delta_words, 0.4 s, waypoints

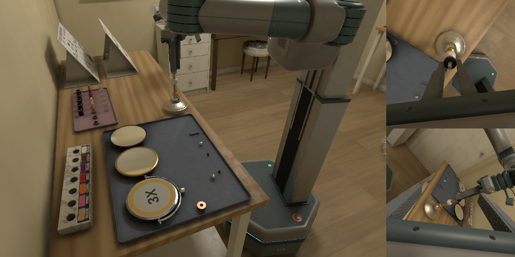R -10 307 1260, 20 33 -92, -57 -72 -39, 128. L -76 403 1022, 0 100 -1, 43 1 90, 26. Base. Camera 614, 0 58 81, 100 0 0

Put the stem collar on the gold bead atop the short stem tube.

R right 0 L right 1 near 1 open 16
